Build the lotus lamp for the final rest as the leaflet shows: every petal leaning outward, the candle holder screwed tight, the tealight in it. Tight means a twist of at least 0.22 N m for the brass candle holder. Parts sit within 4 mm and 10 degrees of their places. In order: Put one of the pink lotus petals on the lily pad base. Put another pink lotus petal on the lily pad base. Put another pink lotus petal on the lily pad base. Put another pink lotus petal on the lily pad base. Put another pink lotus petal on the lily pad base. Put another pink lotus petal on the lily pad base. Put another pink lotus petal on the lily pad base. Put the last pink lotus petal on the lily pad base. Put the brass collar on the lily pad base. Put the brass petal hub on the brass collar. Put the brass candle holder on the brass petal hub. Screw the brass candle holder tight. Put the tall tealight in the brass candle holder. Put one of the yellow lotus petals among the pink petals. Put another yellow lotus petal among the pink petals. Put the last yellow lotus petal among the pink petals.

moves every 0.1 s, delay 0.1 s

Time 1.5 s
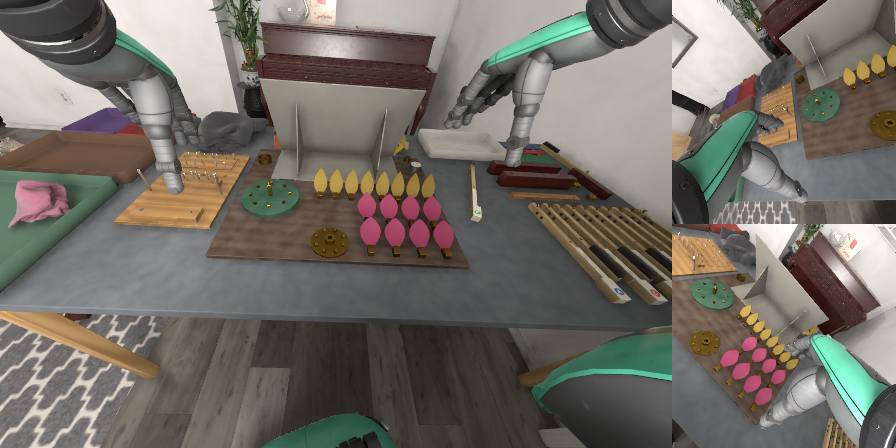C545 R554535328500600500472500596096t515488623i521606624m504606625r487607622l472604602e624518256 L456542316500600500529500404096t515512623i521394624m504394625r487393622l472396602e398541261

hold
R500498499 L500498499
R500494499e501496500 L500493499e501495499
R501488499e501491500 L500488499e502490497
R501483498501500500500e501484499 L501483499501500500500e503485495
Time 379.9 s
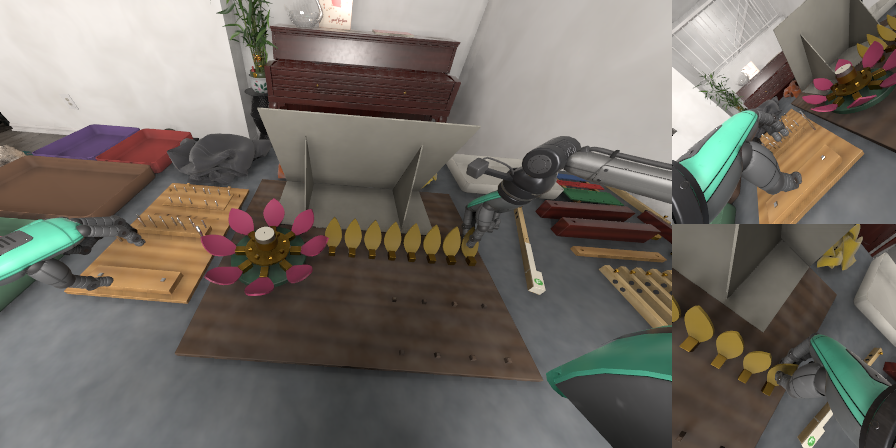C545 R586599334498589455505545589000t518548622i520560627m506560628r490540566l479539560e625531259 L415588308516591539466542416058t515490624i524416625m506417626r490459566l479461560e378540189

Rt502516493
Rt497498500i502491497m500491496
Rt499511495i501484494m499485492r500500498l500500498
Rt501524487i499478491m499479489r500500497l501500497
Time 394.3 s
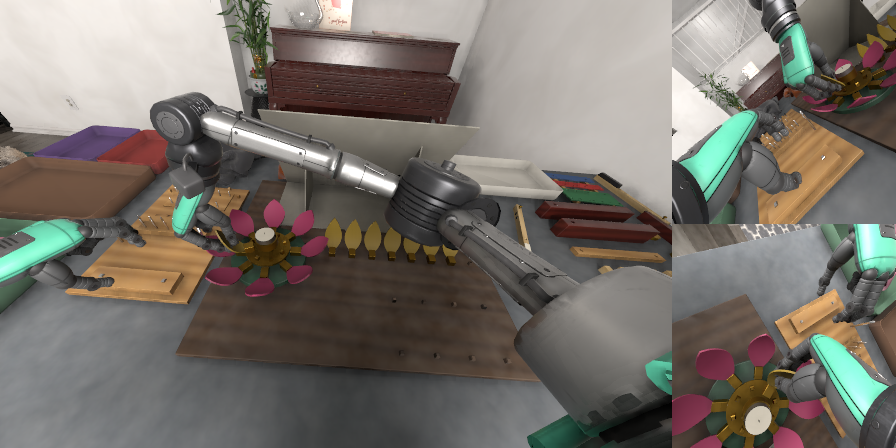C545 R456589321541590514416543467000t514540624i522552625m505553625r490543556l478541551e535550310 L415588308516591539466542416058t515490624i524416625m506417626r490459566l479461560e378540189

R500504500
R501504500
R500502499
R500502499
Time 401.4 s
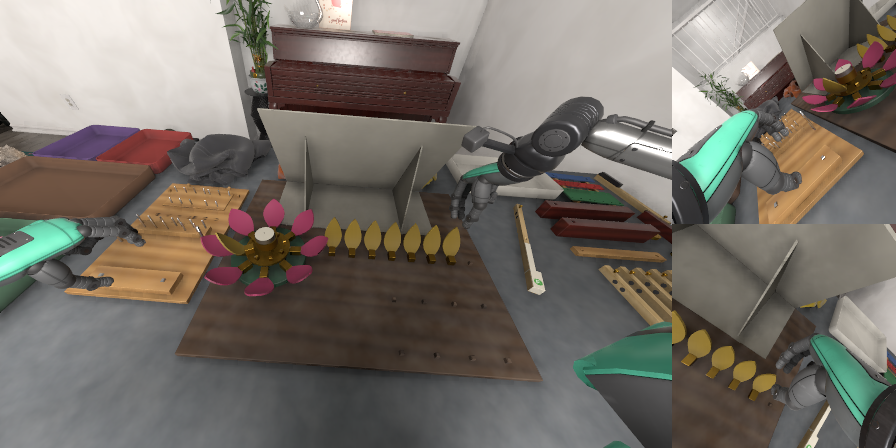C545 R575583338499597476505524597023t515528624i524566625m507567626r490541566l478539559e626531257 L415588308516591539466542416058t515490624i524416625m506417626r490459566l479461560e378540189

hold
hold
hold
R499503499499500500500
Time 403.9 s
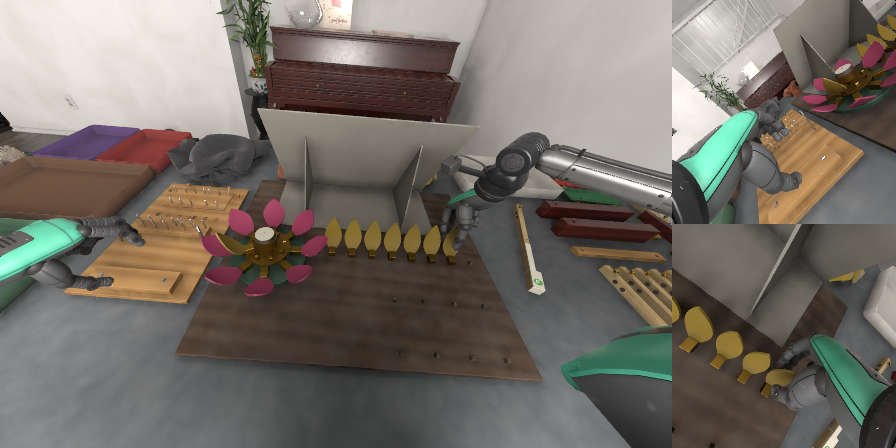C545 R575599335498590456504544589022t515528624i524565625m507566626r490541566l478539559e624537265 L415588308516591539466542416058t515490624i524416625m506417626r490459566l479461560e378540189

Ri500495500m500494500
Rt500505500i500495500m500494500
Rt500505500i500495500m500494500
Ri500495500m500494500
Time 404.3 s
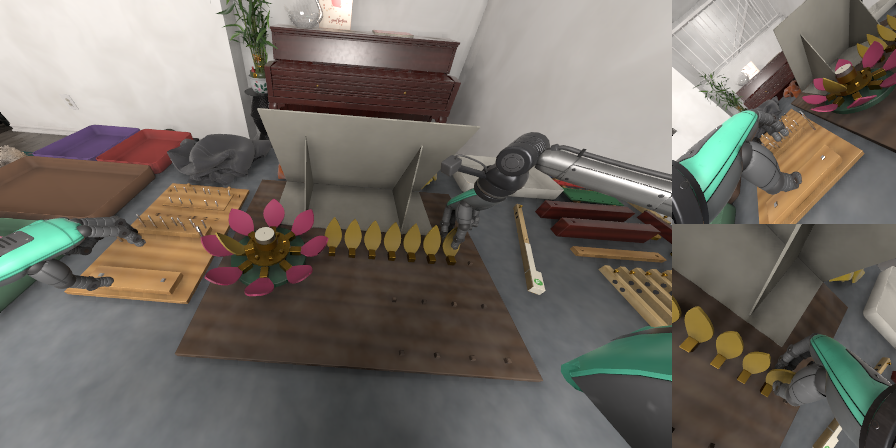C545 R575599335498590456504544589008t515535625i524559626m507558626r490541566l478539559e624537265 L415588308516591539466542416058t515490624i524416625m506417626r490459566l479461560e378540189

Rt500505500i500495500m500494500
Rt500505500i500495500m500494499
Rt500503500i500495500m499498499
Rt501513495i499494497m499493496r500500499
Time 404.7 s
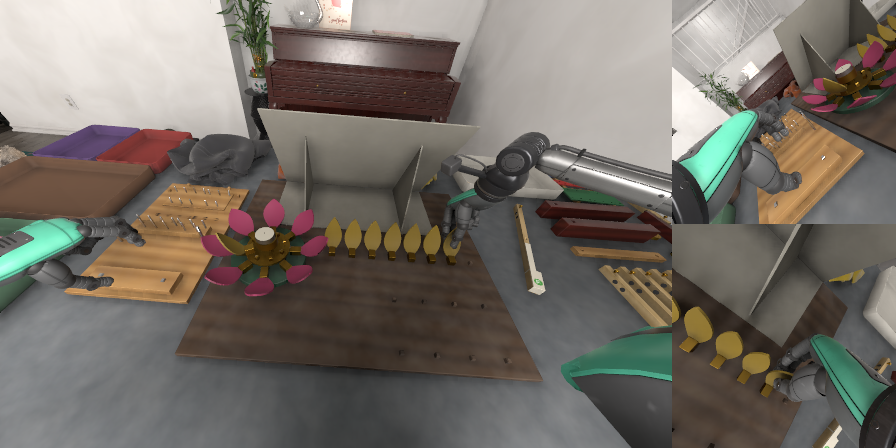C545 R575599335498590456504544589001t515538625i524554626m507554626r490541566l478539559e624537265 L415588308516591539466542416058t515490624i524416625m506417626r490459566l479461560e378540189

Rt503526487i497489494m498487492r500500497l500500497
Rt505535480i496484491m498482489l501500497
Rt505533482r500500497
Ri494485493r500500497l501501498
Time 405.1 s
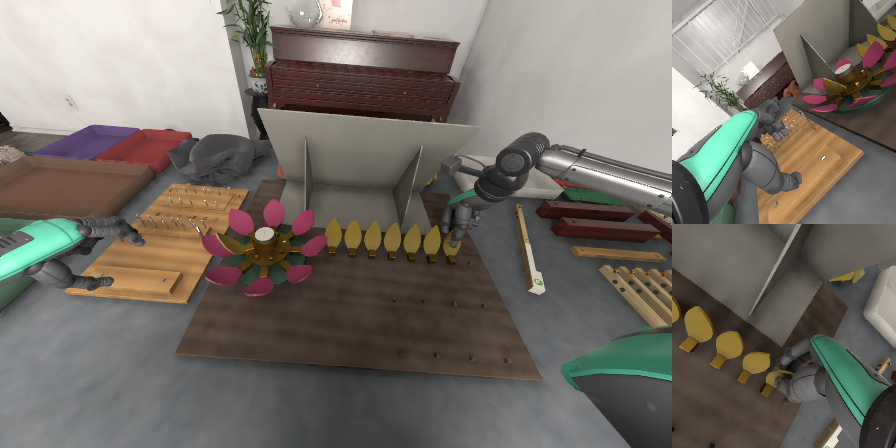C545 R575599335498590456504544589000t515540624i528551624m506553625r490541563l479539556e624537265 L415588308516591539466542416058t515490624i524416625m506417626r490459566l479461560e378540189

Rt505534482l500500498
R499499500t505533482r500500497l500500498
R500498500i497483492l500500498
R500496501m498483490r500501497l500501498
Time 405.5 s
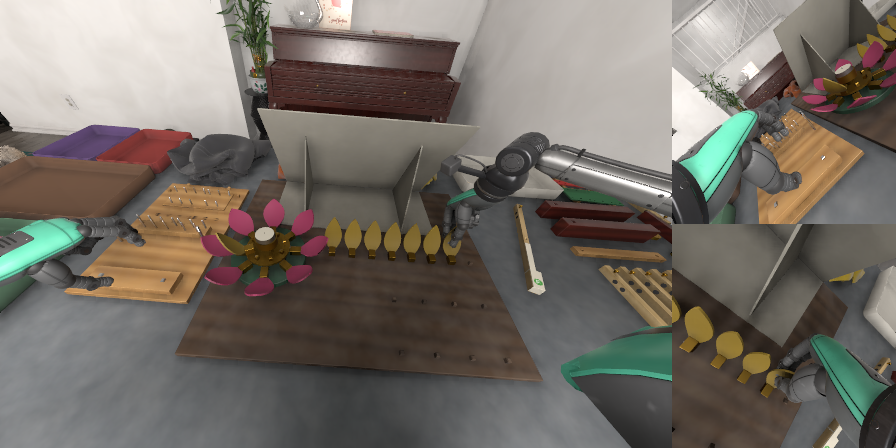C545 R575599335498590456504545589000t515541623i521554625m507553625r490540560l479540554e624537265 L415588308516591539466542416058t515490624i524416625m506417626r490459566l479461560e378540189

R500495501
R500494501
R500493501t504532483r499501498l500501498
R500493500
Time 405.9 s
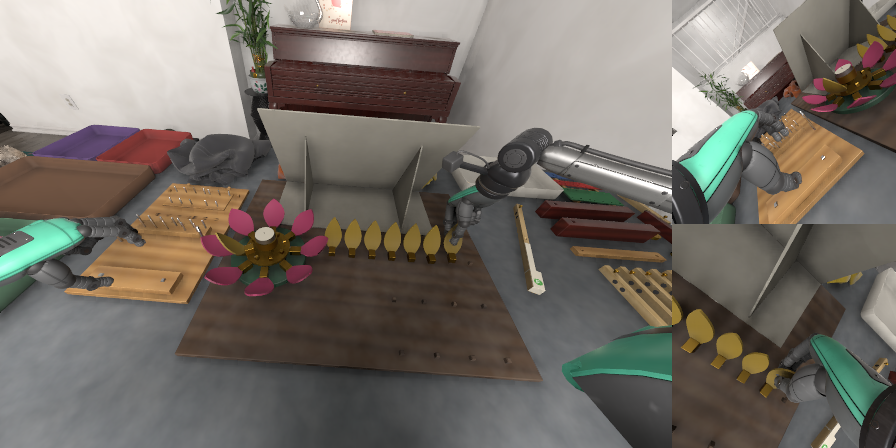C545 R575596336498590456504544590000t516541623i520554625m506552625r490542557l479541552e624537265 L415588308516591539466542416058t515490624i524416625m506417626r490459566l479461560e378540189

R500494499
R500494499
R500495500
R501497500
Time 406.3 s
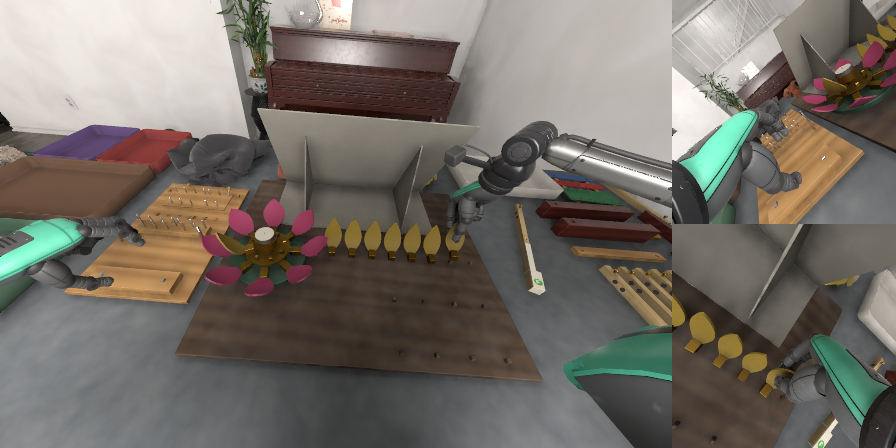C545 R575594336498590456504544590000t516540624i520554625m506552625r490542556l478542551e624536265 L415588308516591539466542416058t515490624i524416625m506417626r490459566l479461560e378540189

Rt502532483i500482491m499484491r500501500
R500499500
hold
hold
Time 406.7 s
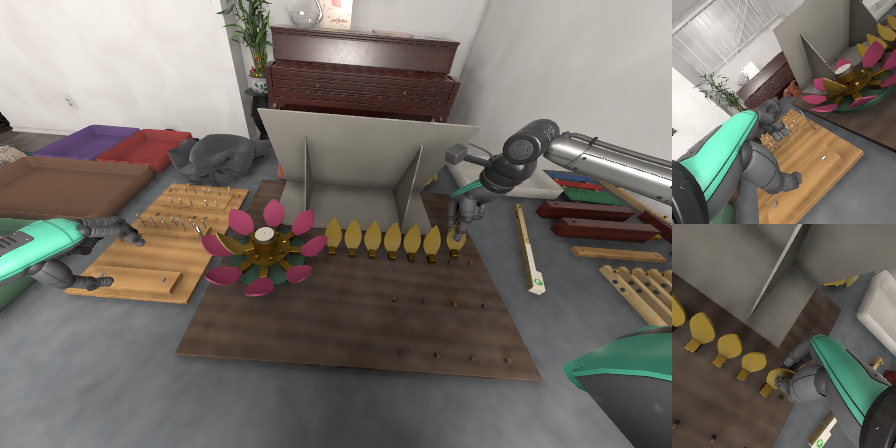C545 R575594336498590456504544589000t515541623i519554625m505551625r490543556l478542551e624536265 L415588308516591539466542416058t515490624i524416625m506417626r490459566l479461560e378540189

hold
R498499495499498501500
R496499490499495502500t501532483i501481491m500485491
R494498485499491503500
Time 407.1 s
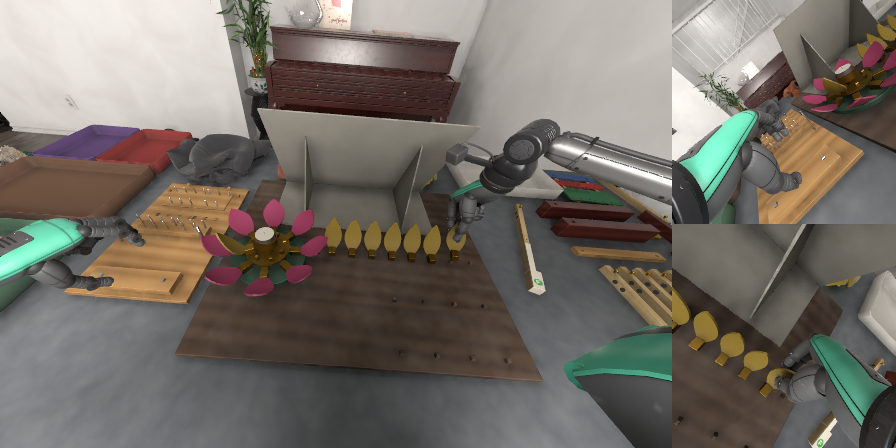C545 R574593334498589455501545589000t515541623i519554625m505551625r490543556l478542551e624536264 L415588308516591539466542416058t515490624i524416625m506417626r490459566l479461560e378540189

R491497481499489504500
R490496479499488504500
R488497480499488504500
R483497485499489504500
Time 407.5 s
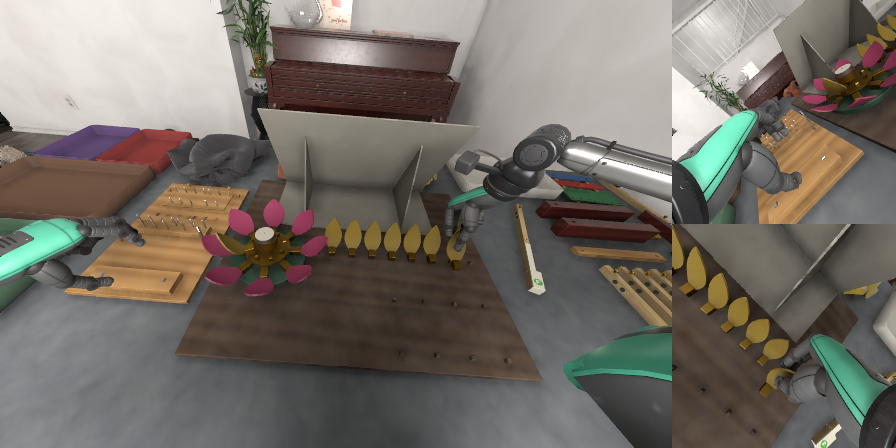C545 R570592326501589454485546588000t515540623i519554625m506551625r490543556l478542551e625533260 L415588308516591539466542416058t515490624i524416625m506417626r490459566l479461560e378540189

R477497490500491502500t500532483
R472498493500491501500
R469498495499492501500
R468498496499492500500
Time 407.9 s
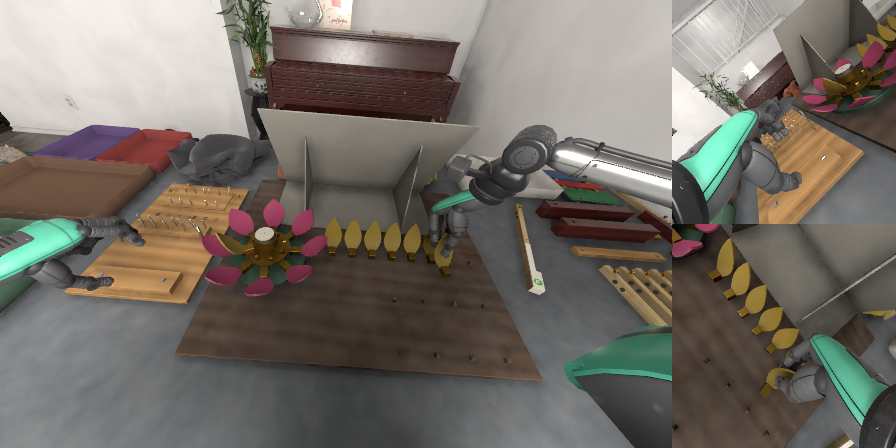C545 R560591322505589454471545584000t515540623i519554625m506551625r490543556l478542551e625534262 L415588308516591539466542416058t515490624i524416625m506417626r490459566l479461560e378540189

R468499497500492500500
R469499497500492500500t499531483i500481491
R469498496500491500500e487512524
R469497497500491500500
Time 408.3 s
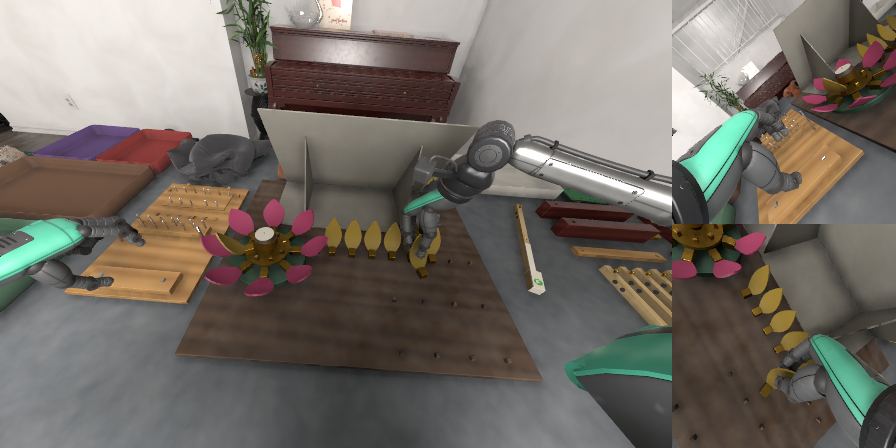C545 R546591321511588454461546580000t515540623i521554625m506552625r490543556l478542551e621541272 L415588308516591539466542416058t515490624i524416625m506417626r490459566l479461560e378540189

R468497498500492500500t499532483i498485493
R468497497500492501500
R469495498500491501500
R471493501500491500500
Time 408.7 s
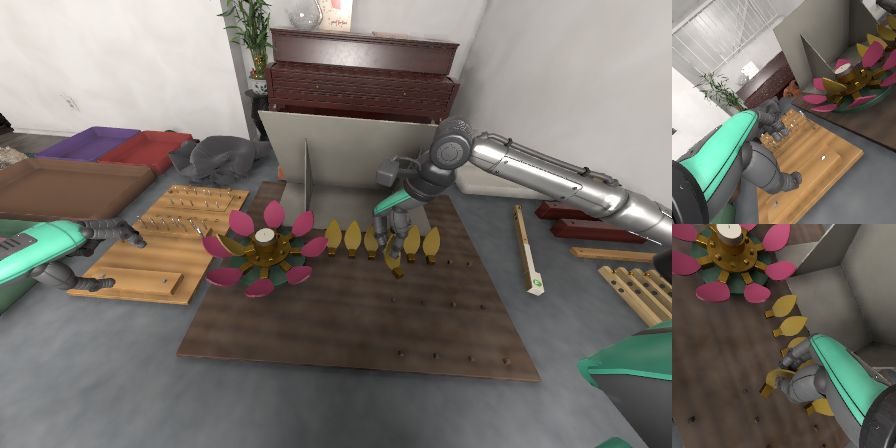C545 R533590320516588456451546574000t514540623i522553625m506552625r490543556l478542551e613547284 L414589309516591539466542416058t515490624i524416625m506417626r490459566l479461560e378540189

R471490502500491500500
R471488502500490500500
R471486501501490500500
R471486500501490500500e473499522
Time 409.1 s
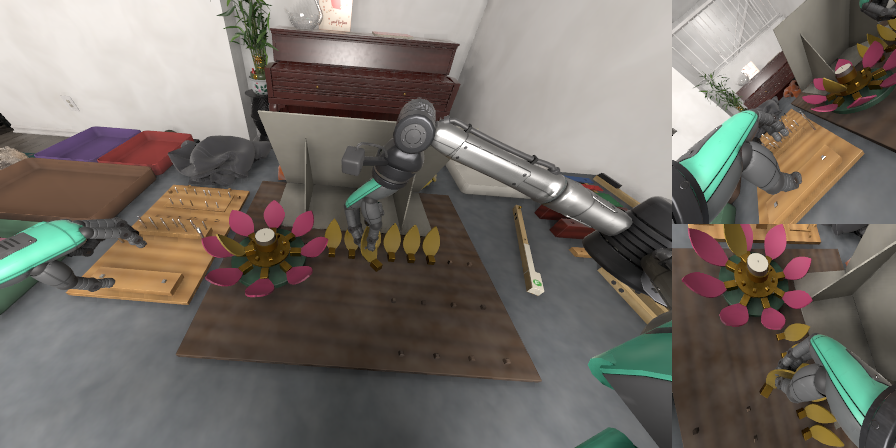C545 R519585321524589460439546565000t514540623i522553625m506552625r490543556l478542551e600552297 L414588309515591539466542416058t515490624i524416625m506417626r490459566l479461560e378540189

R470487501500491500500
R470487501500491500500
R470487500500490501500
R470490501500490501500
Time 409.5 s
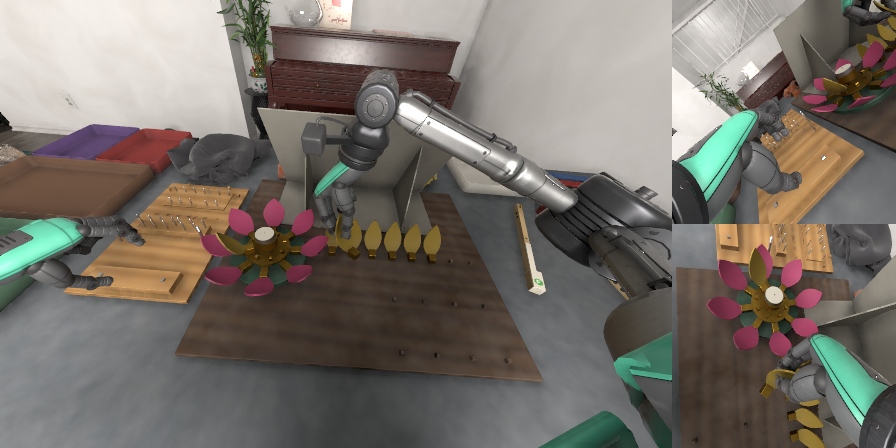C545 R508579321529589463432546557000t514540623i522553625m506552625r490543556l478542551e590551303 L415588308516591539466542416058t515490624i524416625m506417626r490459566l479461560e378540189

R471492503500491500500
R471495505500492500500
R471498505500492500500
R471498506501492500500
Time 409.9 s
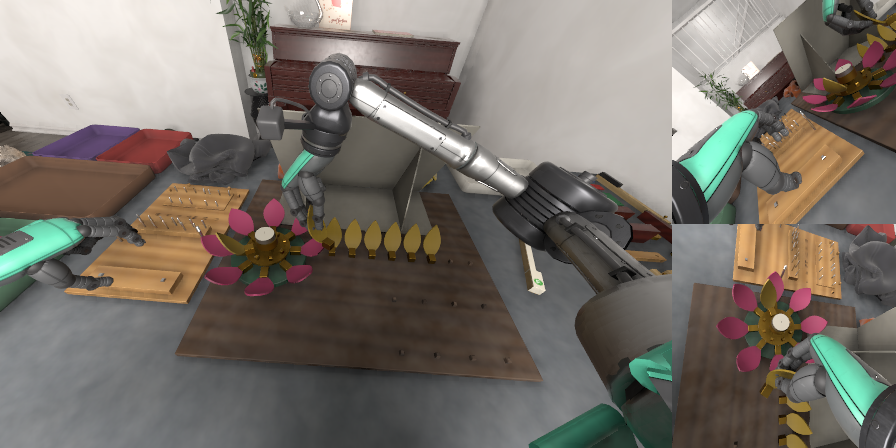C545 R493577324534588467424546546000t514540623i522553625m506553625r490543556l478542551e573550310 L415588308516591539466542416058t515490624i524416625m506417626r490459566l479461560e378540189

R471497507501492501500m499483490
R470497506500492501500
R469497506500492500500
R469498506501491500500
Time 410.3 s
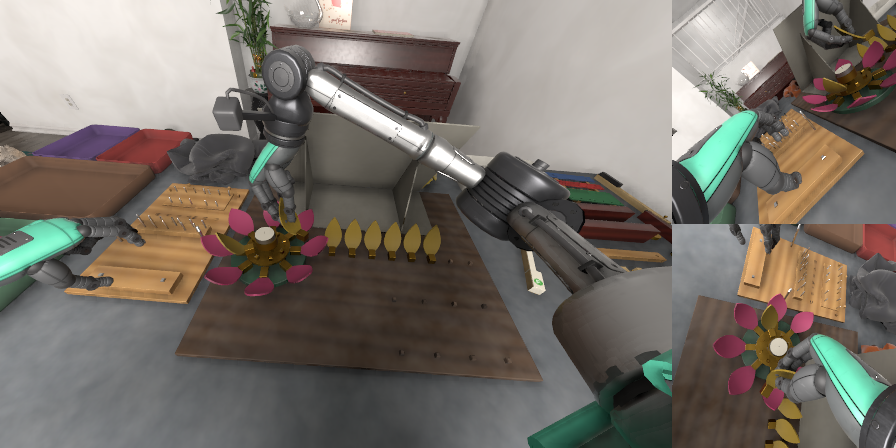C545 R482575326537588471419546537000t514540623i522553625m505552625r490543556l478542551e563549312 L415588308515591539466542416058t515490624i524416625m506417626r490459566l479461560e378540189

R470499506501492501500e470491501
R470499505500493501500
R470499505500493500500
R470500506501493500500
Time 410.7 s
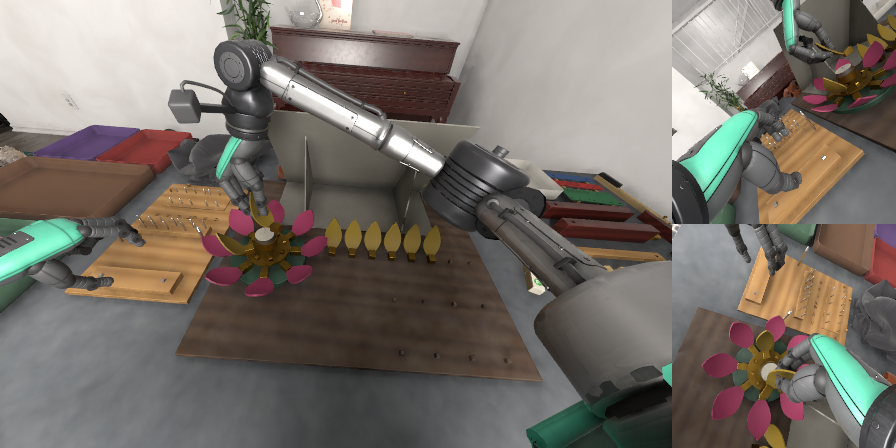C545 R467575330541588476415546526000t513540623i522553625m505553625r490543556l478542551e545545312 L415588308515591539466542416058t515490624i524416625m506417626r490459566l479461560e378540189

R471501508501494501500
R474502508501495501500
R478504507500495500500
R487506504
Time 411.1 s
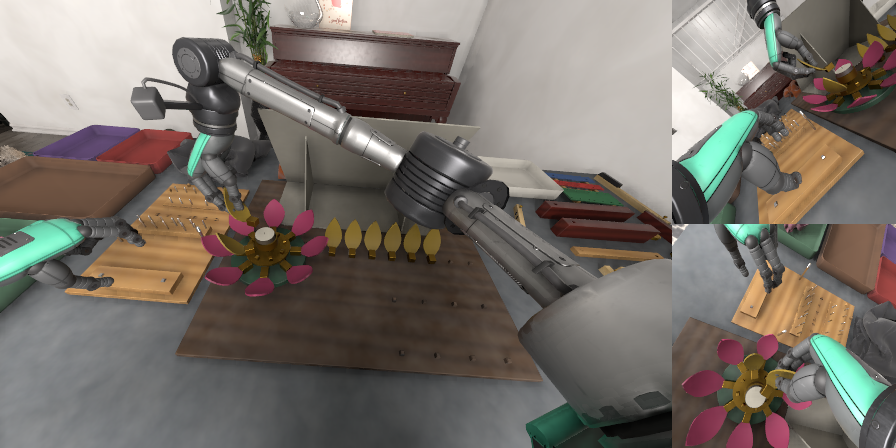C545 R457576333542588480413546519000t513540623i522553625m505553625r490543556l478542551e535543310 L415588308516591539466542416058t515490624i524416625m506417626r490459566l479461560e378540189

R496507502
R501505501501500501500
R501501500
hold
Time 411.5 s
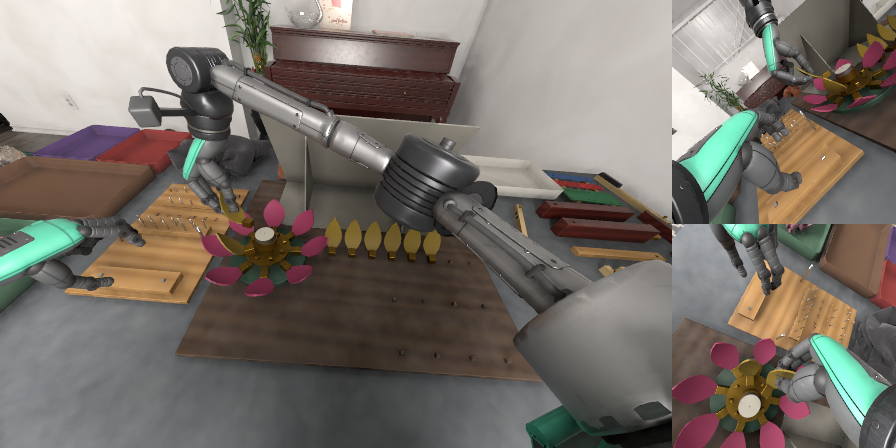C545 R454579334542589481413546518000t513540623i522553625m505553625r490543556l478542551e530543309 L415588308516591539466542416058t515490624i524416625m506417626r490459566l479461560e378540189

hold
R500503500501501500500
R500506500
R501508499502501500500
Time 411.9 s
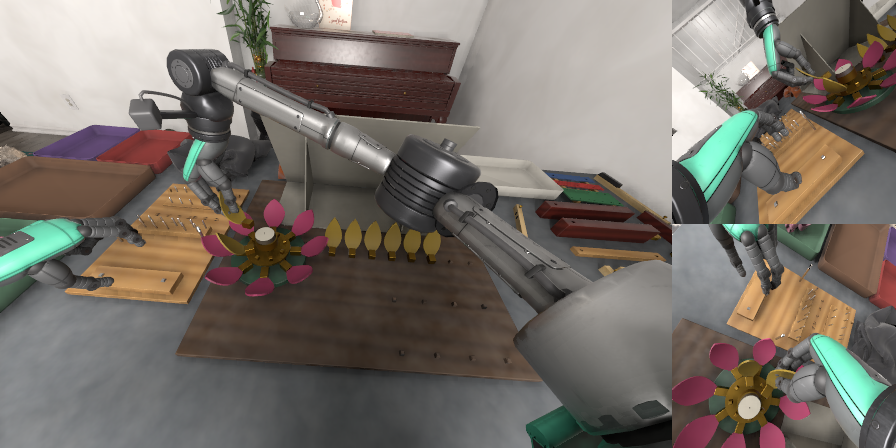C545 R454580334542589482413545519000t513540623i522553625m505553625r490543556l478542551e531544309 L415588308516591539466542416058t515490624i524416625m506417626r490459566l479461560e378540189

R501507499502501501500
R501506499502501501500
R501506500502502501500t500531484m499482489
R501507500502502500500
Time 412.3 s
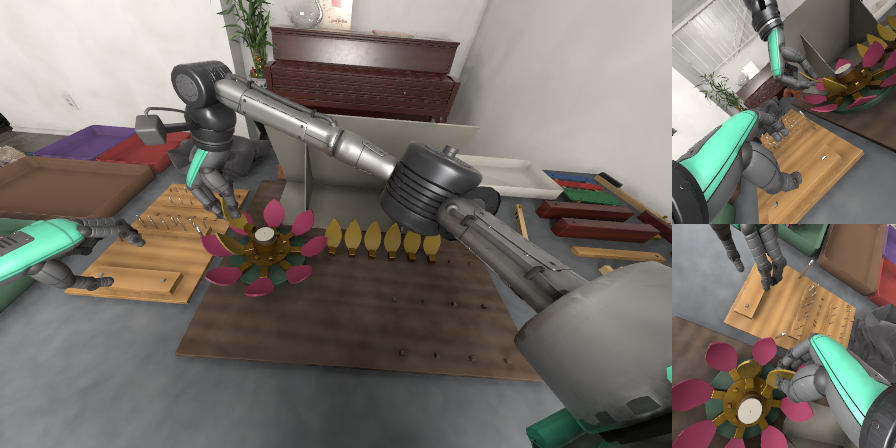C545 R455583334541590484413544522000t513540623i522553625m505553625r490543556l478542551e533545309 L415588308516591539466542416058t515490624i524416625m506417626r490459566l479461560e378540189

R501507499502501500500
R501507499502501500500
R501506500502501501500
R500503499
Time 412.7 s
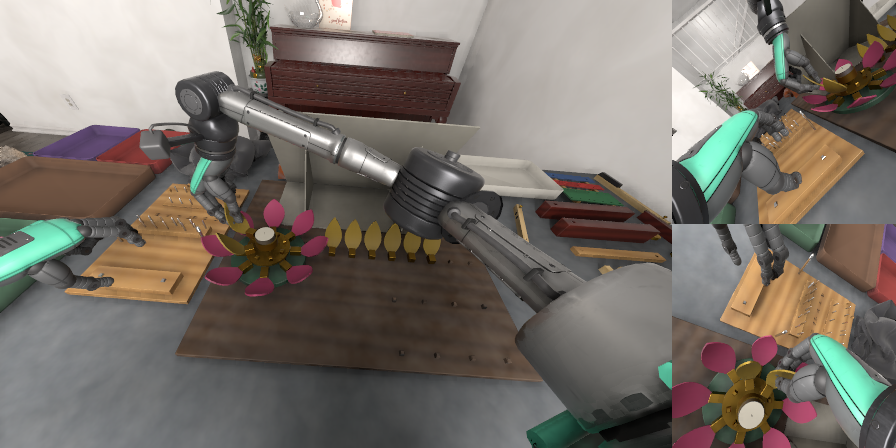C545 R455586334540590485413543525000t513540623i522553625m507552625r490543556l478542551e535547310 L415588308516591539466542416058t515490624i524416625m506417626r490459566l479461560e378540189

hold
hold
hold
R501500501500503499500
R501501502500505499500
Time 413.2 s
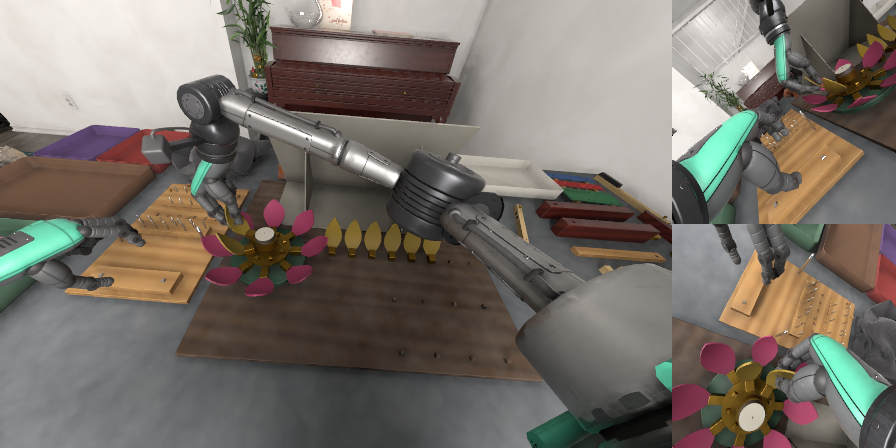C545 R455587334540591486413542525000t513540623i522553625m507552625r490543556l478542551e535548310 L415588308516591539466542416058t515490624i524416625m506417626r490459566l479461560e378540189

R501501502500506499500
R500501502500506499500
hold
R500500500
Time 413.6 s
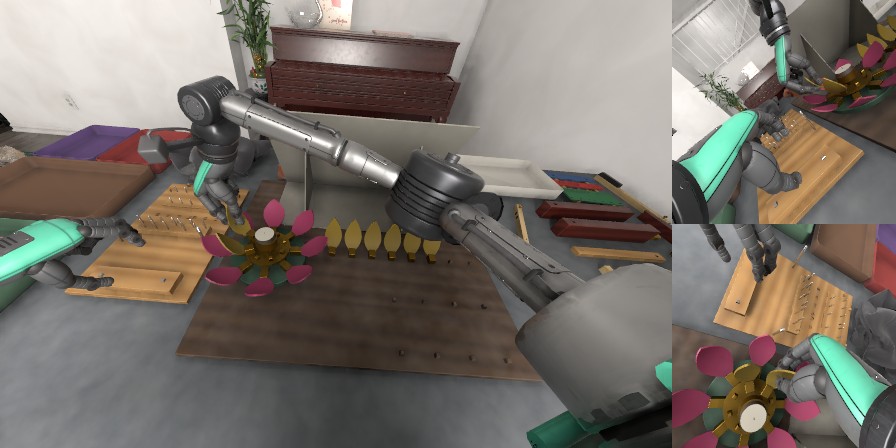C545 R455587334540590482416544532000t513540623i522553625m507552625r490543556l478542551e535548310 L415588308516591539466542416058t515490624i524416625m506417626r490459566l479461560e378540189

hold
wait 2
R500499499
hold
hold
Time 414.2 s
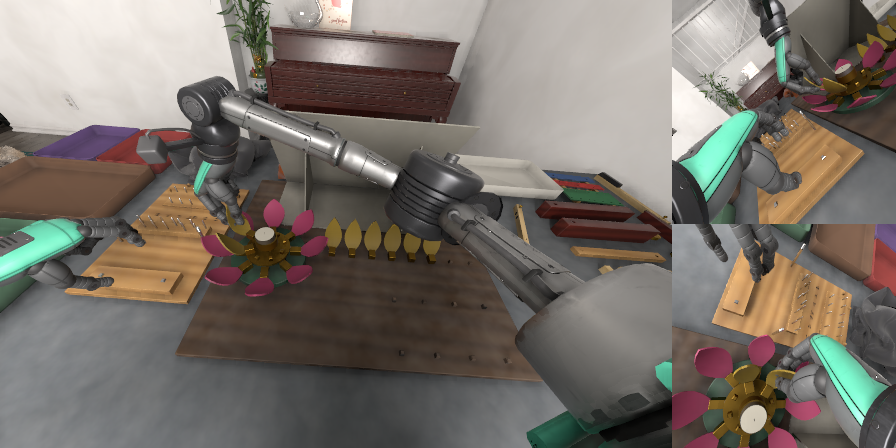C545 R455587334540590482416544533000t513540623i522553625m507552625r490543556l478542551e535548310 L415588308516591539466542416058t515490624i524416625m506417626r490459566l479461560e378540189

Rt501531484i498486494m498481488
hold
hold
R501500499
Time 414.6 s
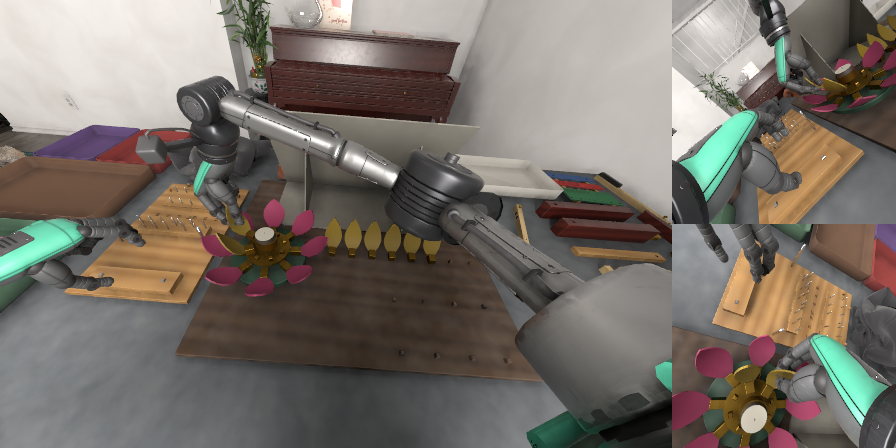C545 R455587334540590482416544533000t514540623i522553625m506552625r490543556l478542551e535548310 L415588308516591539466542416058t515490624i524416625m506417626r490459566l479461560e378540189

R501501499
R501502500
hold
R501501499
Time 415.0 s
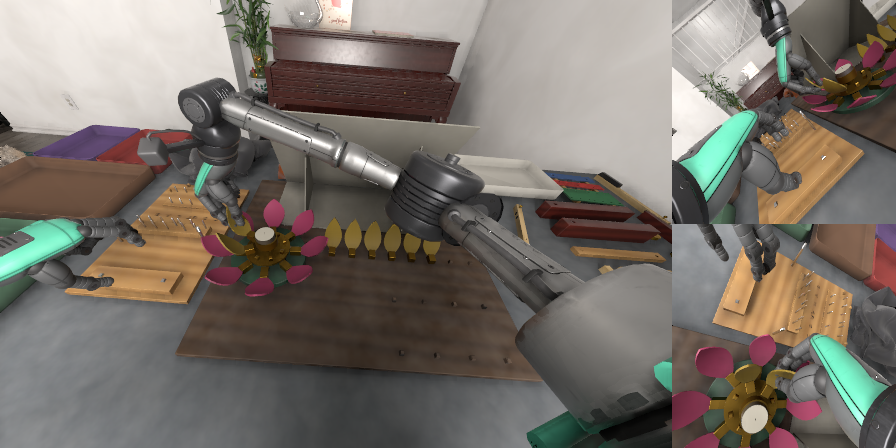C545 R455588334540590482416544533000t514540623i522553625m506552625r490543556l478542551e535548310 L415588308516591539466542416058t515490624i524416625m506417626r490459566l479461560e378540189

R501501499
R500502499e502498501
R500502499
hold
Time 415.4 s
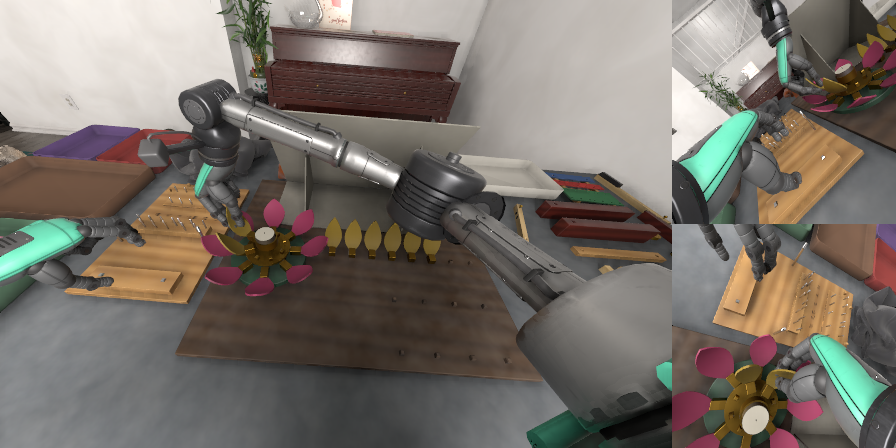C545 R455588334540590482416544533000t513540623i522553625m506552625r490543556l478542551e536547310 L415588308516591539466542416058t515490624i524416625m506417626r490459566l479461560e378540189

hold
R501502500
R501503500
hold
R501503499
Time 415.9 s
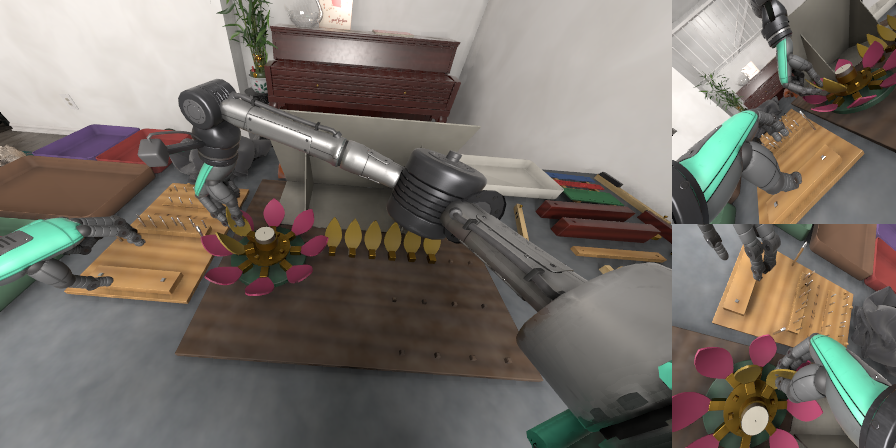C545 R455588334540590482416544533000t513540623i522553625m506552625r490543556l478542551e536547310 L415588308516591539466542416058t515490624i524416625m506417626r490459566l479461560e378540189

hold
hold
hold
R502501500
